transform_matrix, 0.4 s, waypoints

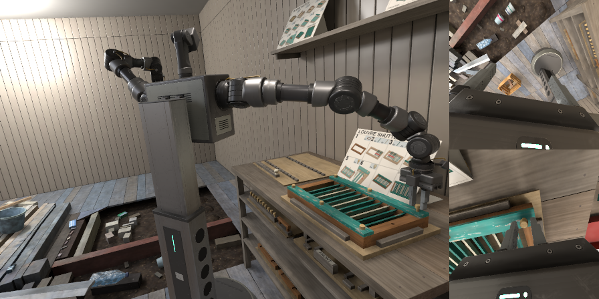R 186 -857 99, -1 0 -100, -63 -77 0, 26. L 335 492 467, 0 0 -100, 0 -100 0, 110. Base. Camera -832 -780 560, 80 56 -24, 55 -83 -11
right matrix: 0.774 -0.633 -0.006 0.186 -0.633 -0.774 0.005 -0.857 -0.008 0.000 -1.000 0.099; gripper: 0.026
left matrix: 1.000 -0.002 -0.001 0.335 -0.002 -1.000 0.002 0.492 -0.001 -0.002 -1.000 0.467; gripper: 0.110
base: 0.000 0.000 0.000

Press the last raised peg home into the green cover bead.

right matrix: 0.774 -0.633 -0.006 0.186 -0.633 -0.774 0.004 -0.857 -0.008 0.001 -1.000 0.115
left matrix: 1.000 -0.002 -0.001 0.335 -0.002 -1.000 0.001 0.493 -0.001 -0.001 -1.000 0.467
